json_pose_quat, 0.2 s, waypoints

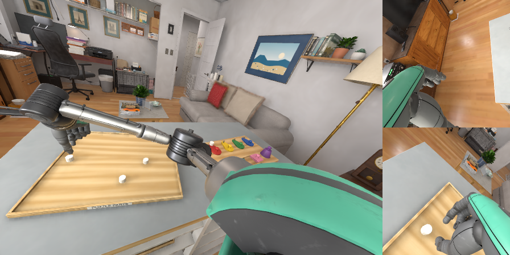R 653 -159 71, 0 0 -100, 89 -46 0, 15, tips 15 26 124, 15 68 125, 6 44 74, -10 40 66, -21 39 60. L 447 220 385, 0 0 -100, -100 0 0, 96, tips 15 12 123, 21 -106 124, 4 -106 125, -13 -107 122, -28 -104 102. Base. Head -55 20. Camera 179 -76 414, 43 -77 -47, -79 -57 21
{"right": {"position": [0.653, -0.159, 0.071], "rotation": [0.000, -0.855, -0.518, 0.002], "gripper": 0.015, "thumb": [0.015, 0.026, 0.124], "index": [0.015, 0.068, 0.125], "middle": [0.006, 0.044, 0.074], "ring": [-0.010, 0.040, 0.066], "little": [-0.021, 0.039, 0.060]}, "left": {"position": [0.447, 0.220, 0.385], "rotation": [0.000, 0.707, -0.707, -0.001], "gripper": 0.096, "thumb": [0.015, 0.012, 0.123], "index": [0.021, -0.106, 0.124], "middle": [0.004, -0.106, 0.125], "ring": [-0.013, -0.107, 0.122], "little": [-0.028, -0.104, 0.102]}, "base": [0.000, 0.000, 0.000], "head": [-0.964, 0.354]}

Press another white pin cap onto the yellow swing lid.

{"right": {"position": [0.663, -0.145, 0.060], "rotation": [-0.001, -0.855, -0.519, -0.002], "gripper": 0.014, "thumb": [0.014, 0.026, 0.124], "index": [0.015, 0.067, 0.125], "ring": [-0.010, 0.040, 0.065]}, "left": {"position": [0.447, 0.220, 0.386]}}
